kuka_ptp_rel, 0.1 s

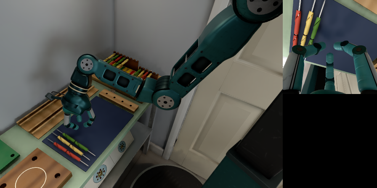R joints -40 16 92 35 -89 119, 359 313 64, 1 -1 -100, 27 -96 1, 22, tips 0 -20 153, 17 10 152, -17 10 152. Torso joints 717. Base. Camera -108 453 653, 54 -50 -67, -60 -79 10

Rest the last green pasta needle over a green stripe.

PTP_REL {A1 -1.37, A2 -0.05, A3 -0.82, A4 0.20, A5 0.69, A6 -0.73}
GRIP(22.5)
